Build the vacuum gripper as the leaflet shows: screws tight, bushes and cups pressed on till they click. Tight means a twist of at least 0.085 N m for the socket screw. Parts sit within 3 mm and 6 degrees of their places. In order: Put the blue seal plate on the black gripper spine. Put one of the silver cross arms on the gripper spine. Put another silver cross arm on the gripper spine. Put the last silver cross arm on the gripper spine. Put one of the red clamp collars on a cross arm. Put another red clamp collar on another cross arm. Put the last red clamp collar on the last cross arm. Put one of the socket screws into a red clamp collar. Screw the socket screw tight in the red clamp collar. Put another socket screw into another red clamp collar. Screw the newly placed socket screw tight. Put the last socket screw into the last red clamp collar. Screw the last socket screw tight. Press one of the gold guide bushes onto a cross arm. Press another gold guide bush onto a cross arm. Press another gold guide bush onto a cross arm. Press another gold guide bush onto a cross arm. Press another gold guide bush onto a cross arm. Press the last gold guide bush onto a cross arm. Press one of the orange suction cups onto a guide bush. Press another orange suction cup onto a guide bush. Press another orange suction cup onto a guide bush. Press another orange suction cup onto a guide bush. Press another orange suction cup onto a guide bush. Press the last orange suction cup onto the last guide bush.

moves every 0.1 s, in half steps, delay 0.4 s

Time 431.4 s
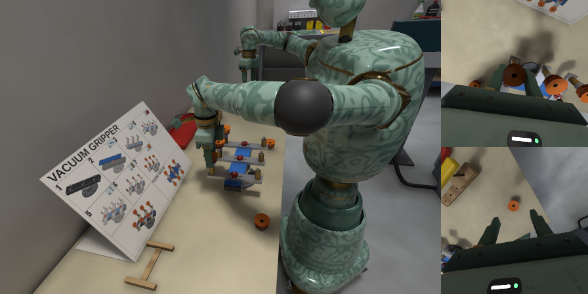C533 R532596535500600500561500579064e588557578 L488606391500600500517500599040e533538336

hold
L501520496
hold
hold
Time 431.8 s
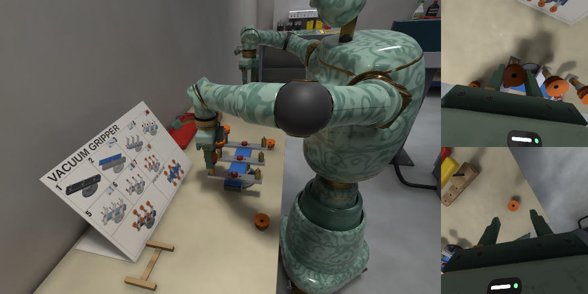C533 R532596535500600500561500579064e588557578 L488607391499600500517500599041e533539336

L501514496
L501506496
L501500496
L501496496
L501494498
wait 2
L501494498497500501523
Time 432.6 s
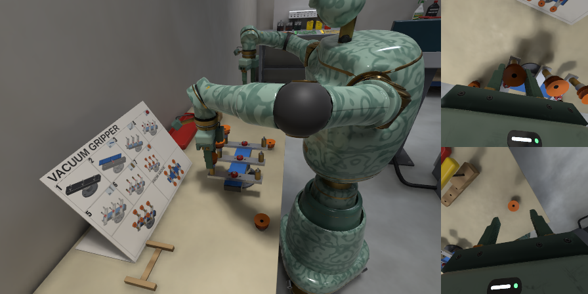C533 R532596535500600500561500579064e588558578 L488607391500600500517500599041e533539336

hold
hold
hold
L500488500
L502468501
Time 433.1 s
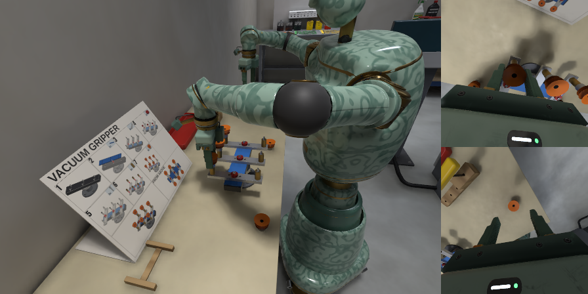C533 R532596535500600500561500579064e588557578 L488607391499600500517501599055e533539336

L507450494
L514438480
L527450457
L543480431
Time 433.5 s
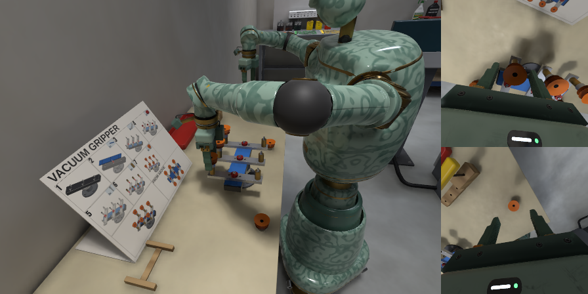C533 R532596535500600500561500579064e588557578 L488605391499600499517501599064e533538337

L553506417
L556522414501500498500
L553530415
L552534419
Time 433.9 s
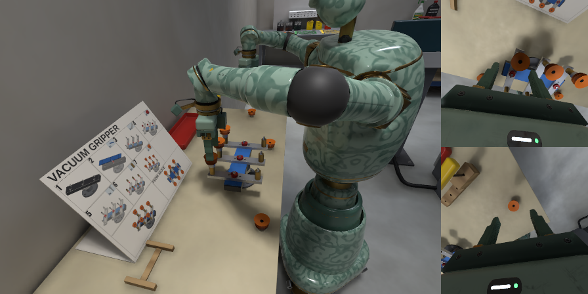C533 R532596535500600500561500579064e588557578 L491594386499600499517501599064e538533332

L545532431
L532526448
L520516469
L509506488
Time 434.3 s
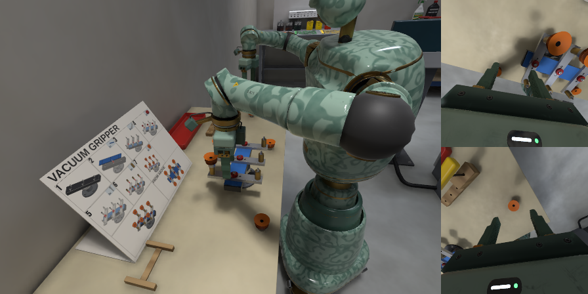C533 R532596535500600500561500579064e588557578 L502598368499600500517500599064e553540317

hold
L500500500500500500500
hold
hold
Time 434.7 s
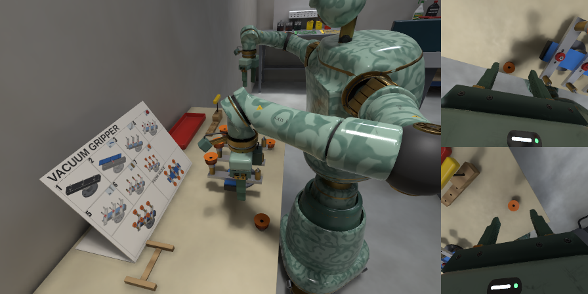C533 R532596535500600500561500579064e588557578 L510603357499600500517500599064e564547309

B496501500
B485503500
B473506500
B470507501
B479505501
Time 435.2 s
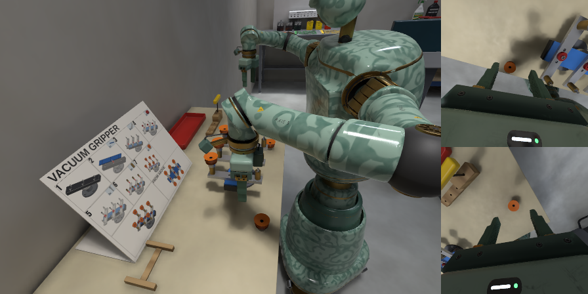C533 R532596535500600500561500579064e588557578 L510603356499600500517501599064e565547309

hold
hold
hold
hold
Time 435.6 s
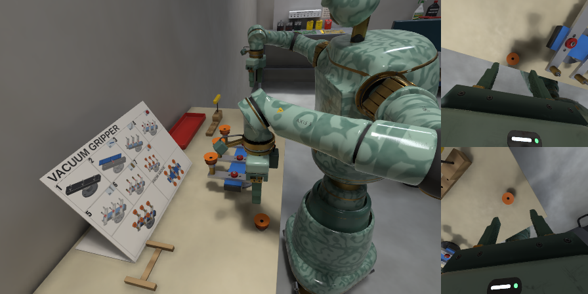C533 R542596532500600500561500579064e597557576 L520603353499600500517501599064e574547306

R505496498500500500500
L500500500
hold
hold
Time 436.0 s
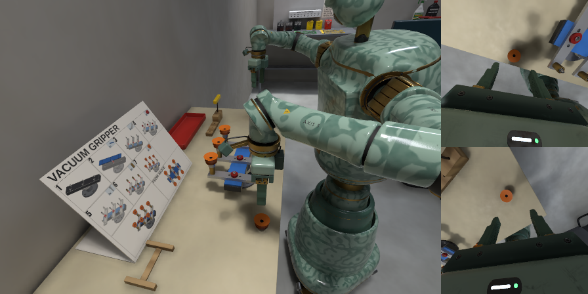C533 R543596531500600500561500579064e599557575 L521604353500600499517501599064e576547306

hold
L500518500
L500540500
L503564499
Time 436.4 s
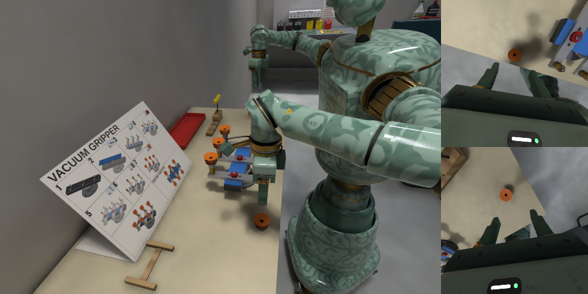C533 R543596531500600500561500579064e599557575 L522603353499600500517501599064e576547305

L503580499
L500586500502502501500
L500582500
L500568500
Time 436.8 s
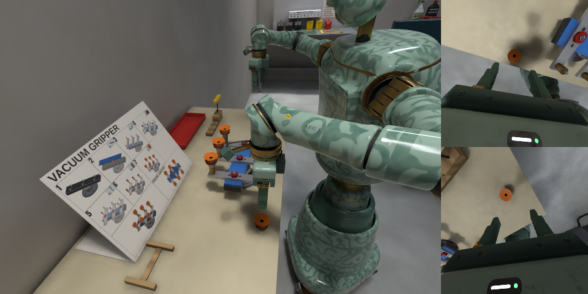C533 R543596531500600500561500579064e599557575 L522608353500600499517501599064e576549305

L500552500
L502536501
L502524501
L501512498
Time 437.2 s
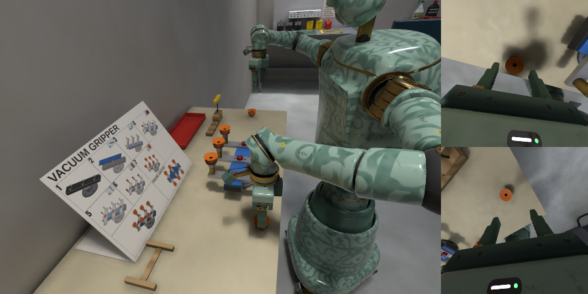C533 R543596531500600500561500579064e599557575 L522626353500600500518500598064e574554306

hold
hold
hold
L502498501500500500460
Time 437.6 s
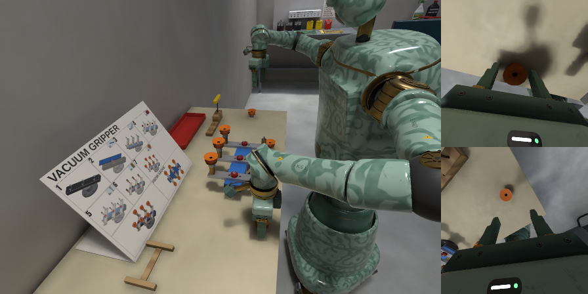C533 R543596531500600500561500579064e599557575 L522635353500600500518500598064e572557306

L502500501500500500460
L500500500500500500460
L500500500500500500490
L500488500500500500490
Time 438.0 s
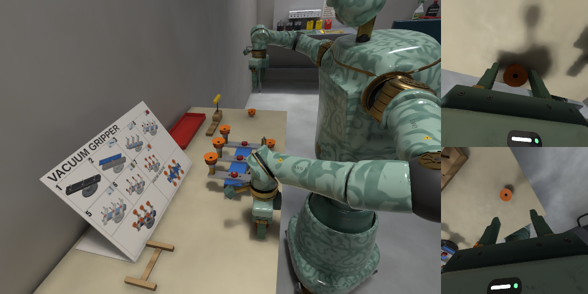C533 R543596531500600500561500579064e599557575 L522636353500600500518500598063e572557306

L500468500500500500490
L500442504500500500490e504478500
L502418511500500500490
L502408524500502500490
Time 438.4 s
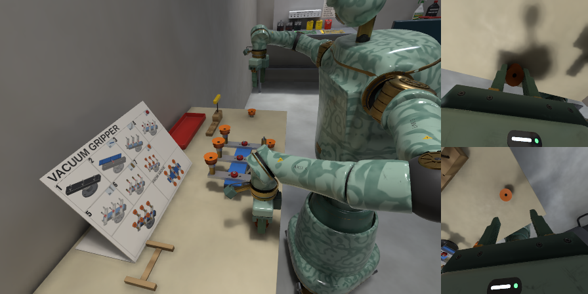C533 R543596531500600500561500579064e599557575 L522635353500600500518500598031e572557306

L501408537498502499490
L500416551
L499426564
L500438575501502498500
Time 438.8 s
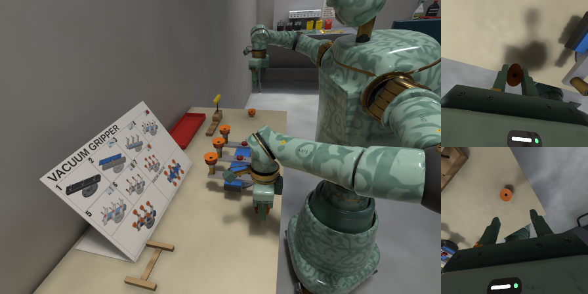C533 R543596531500600500561500579064e599557575 L522621354499600500518500598027e574553306

L501450584
L499466577e455456547
L500480558e470466536
L502492535
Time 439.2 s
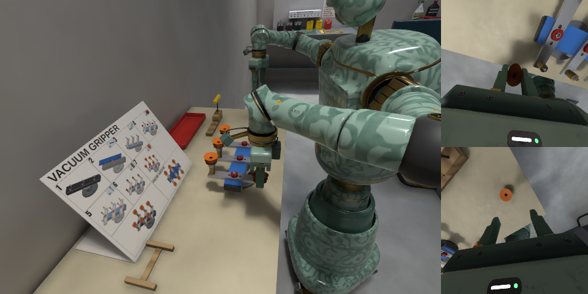C533 R543596531500600500561500579064e599557575 L522603367499600499519501598027e568544310

L501496513
hold
hold
L500500500
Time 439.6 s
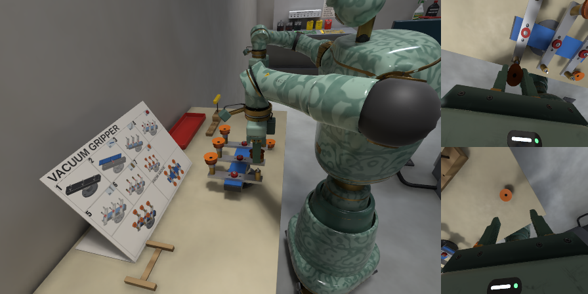C533 R543596531500600500561500579064e599557575 L521597382500600500519501598027e559535320

hold
hold
hold
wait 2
L501500498
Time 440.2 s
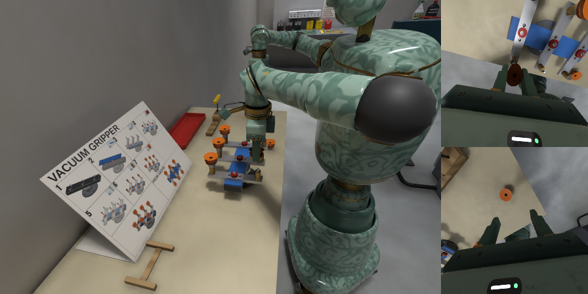C533 R543596531500600500561500579064e599557575 L521597382500600500519500598027e558534321

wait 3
L506516500
L509534499
L507534498499500502500
L504524500
L502518501
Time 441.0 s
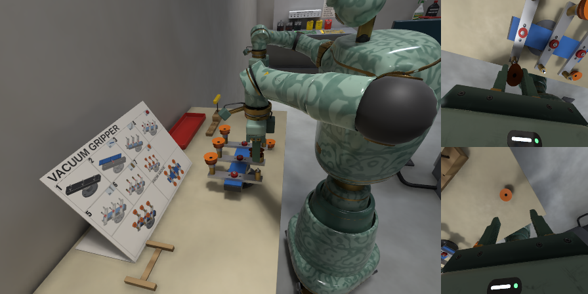C533 R543596531500600500561500579064e599557575 L521597382500600500519500598027e558534321

L502514501
L500510500
hold
hold
